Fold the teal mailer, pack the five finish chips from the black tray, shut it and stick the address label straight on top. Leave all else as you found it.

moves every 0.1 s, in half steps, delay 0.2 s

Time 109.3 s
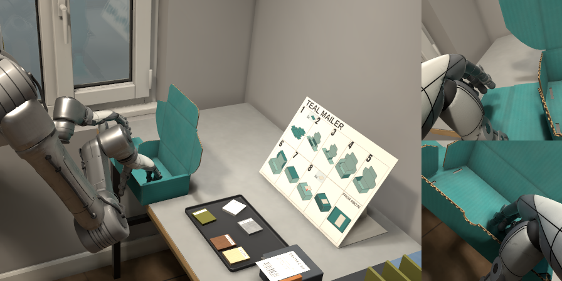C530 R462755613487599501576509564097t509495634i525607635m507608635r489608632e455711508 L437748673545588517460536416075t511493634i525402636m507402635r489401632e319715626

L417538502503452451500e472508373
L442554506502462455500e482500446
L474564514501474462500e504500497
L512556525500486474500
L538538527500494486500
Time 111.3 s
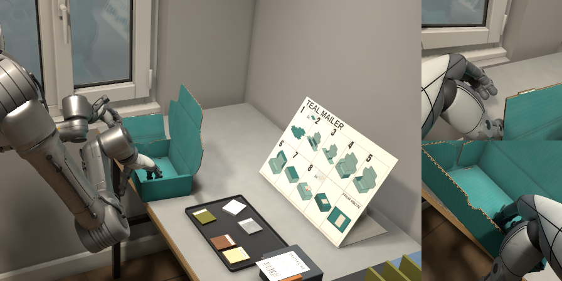C530 R462755614488599502576508565102t509495634i525607635m507619634r489608632e455711508 L446738673567573511526490404051t513482634i525415636m506415635r489413632e337721615

Rm499489503 Lt499506500e514500510
Rm499487503
Rm498485503 L500498498t500502500
Rm498483503 Lt500499500
Rm498481503
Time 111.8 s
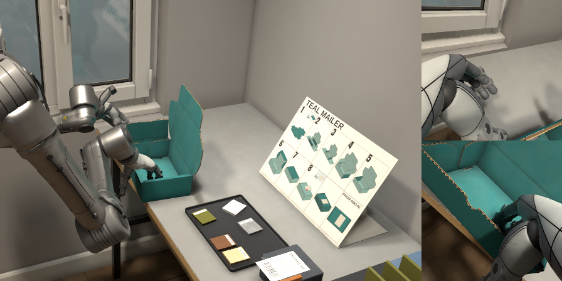C530 R463756614488599502576508565102t509495634i525607635m507618634r489608632e456711508 L448737670568573506526484405058t512489634i525415636m507414635r489413632e341721617

Rm498480503 Lt500498500
Rm498478503 Lt500498500
Rm498476503 L498498498t500498500
Rm498475503 Lt500498500
Rm498473503
Rm498475502 Lt500499500
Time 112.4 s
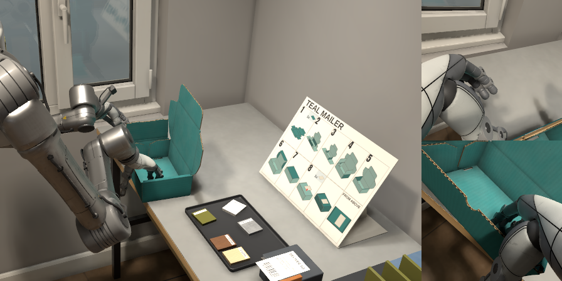C530 R463756614488599502575508565100t509495634i525607635m507616634r489608632e456711508 L448737670568573506526484405054t513485634i525415636m507414635r489413632e341721617

Rm499477502
L502500498
Rm499486502
Rm499491502
Rm499497502
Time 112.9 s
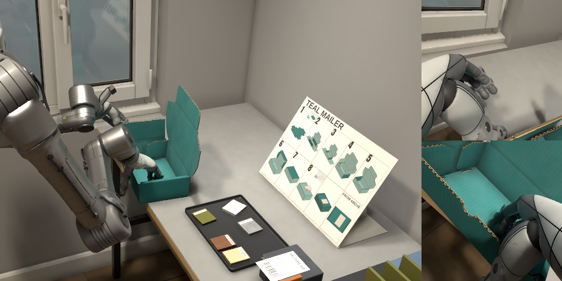C530 R463756614487599502575509565091t509495634i525607635m506596635r489608632e456711508 L448737670568573506526484405053t513484634i525415636m507414635r489413632e341721617

Rm499501502
Rm500504503
Rm500507503 Lt500501500
Rm500511503
Rm500512503r500500499
Rm500514502
Rm500517502
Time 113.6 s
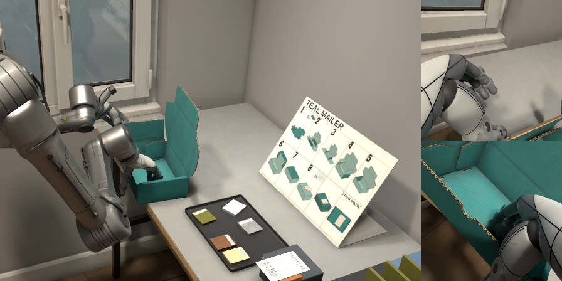C530 R462756614486599501575510565090t509495634i525607635m506594634r489608631e456711508 L448737670568573506526484405052t513483634i525415636m507414635r489413632e341721617

Rm500519502 Lt500502499
Rm500522502r500500501 L507498495496500501500t500497500i500504500m500503500r500503500
Rm500523501 L526496484490504503500t501496500i500505500m500505500r500505500e526498510
Rm500525501 L541494474488506504500t501493500i500506499m500507500r500508500e538496523
Rm500527500 L546494471486506504500t501496500i500506500r500505500e543496520
Rm500528500 L546498471484508504500t501497500m500505500r500505500e543494518
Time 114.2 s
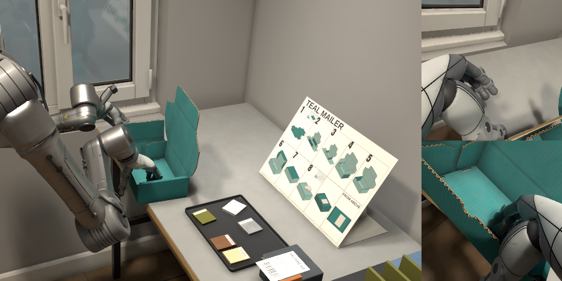C530 R462756613486599501576510565091t509495634i525607635m506596634r489608632e456711508 L451736668567574502525480405045t514480634i525419636m506418635r489417632e345721619

Rm501529499 L544506471478508503500i500501500m500501500e538490529
Rm501530498 L538518472480508505500e531490532
Rm501530498 L529530476487506510500t498508501i500498500m500497500r500499500e525494519
Rm502529498 L522542483496506513500t498510502i500498500m500498500r500497500
L521554491502506514500i500498500
